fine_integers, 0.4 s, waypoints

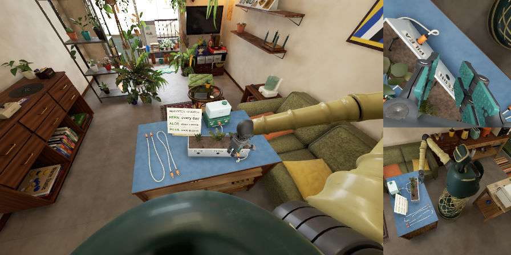R 482 -347 188, 11 -4 -99, -42 90 -8, 36. Base. Head -11 48. Camera 128 -17 852, 66 -13 -74, -20 -98 0
48217,-34703,18806,-6607,29650,-941,3571,0,0,0,-2007,8334

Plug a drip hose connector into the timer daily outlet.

48558,-29359,17181,-13136,27456,-961,3784,4,1,-1,-2020,8330
